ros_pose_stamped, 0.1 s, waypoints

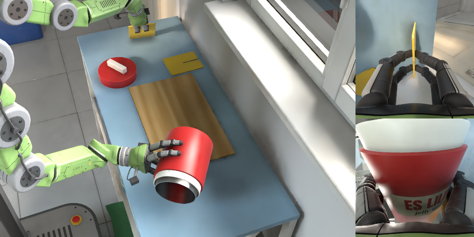R 500 -198 126, 87 -49 0, 5 8 -100, 126, tips 18 -77 144, 18 77 144, -18 76 145, -18 -77 145. L 625 533 118, 28 47 -84, 19 83 53, 0, tips 18 4 146, 18 -9 146, -18 -8 146, -18 5 145. Base. Camera 213 -939 1169, 25 64 -73, 93 -37 -1
right_pose: {position: {x: 0.5001, y: -0.1977, z: 0.1264}, orientation: {x: -0.325, y: 0.626, z: -0.595, w: 0.385}}
right_gripper: {position: 0.1261}
right_thumb: {thumb_x: 0.0182, thumb_y: -0.0775, thumb_z: 0.1438}
right_index: {index_x: 0.0184, index_y: 0.0772, index_z: 0.1442}
right_middle: {middle_x: -0.0184, middle_y: 0.0764, middle_z: 0.1448}
right_ring: {ring_x: -0.0184, ring_y: -0.0767, ring_z: 0.1445}
left_pose: {position: {x: 0.6247, y: 0.5333, z: 0.1177}, orientation: {x: 0.131, y: 0.949, z: 0.264, w: 0.113}}
left_gripper: {position: 0.0000}
left_thumb: {thumb_x: 0.0181, thumb_y: 0.0044, thumb_z: 0.1464}
left_index: {index_x: 0.0184, index_y: -0.0090, index_z: 0.1461}
left_middle: {middle_x: -0.0184, middle_y: -0.0080, middle_z: 0.1461}
left_ring: {ring_x: -0.0184, ring_y: 0.0055, ring_z: 0.1454}
base: {forward: 0.0000, left: 0.0000, turn_left: 0.000}

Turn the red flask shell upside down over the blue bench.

right_pose: {position: {x: 0.5016, y: -0.1970, z: 0.1260}, orientation: {x: -0.296, y: 0.635, z: -0.586, w: 0.408}}
right_gripper: {position: 0.1248}
right_thumb: {thumb_x: 0.0182, thumb_y: -0.0585, thumb_z: 0.1490}
right_index: {index_x: 0.0184, index_y: 0.0323, index_z: 0.1512}
right_middle: {middle_x: -0.0184, middle_y: 0.0294, middle_z: 0.1518}
right_ring: {ring_x: -0.0184, ring_y: -0.0356, ring_z: 0.1516}
left_pose: {position: {x: 0.6223, y: 0.5317, z: 0.1134}, orientation: {x: 0.131, y: 0.949, z: 0.263, w: 0.114}}
left_thumb: {thumb_x: 0.0181, thumb_y: -0.0021, thumb_z: 0.1434}
left_index: {index_x: 0.0184, index_y: 0.0010, index_z: 0.1416}
left_middle: {middle_x: -0.0184, middle_y: 0.0020, middle_z: 0.1416}
left_ring: {ring_x: -0.0184, ring_y: -0.0030, ring_z: 0.1414}
base: {forward: 0.0002, left: -0.0003, turn_left: 0.000}
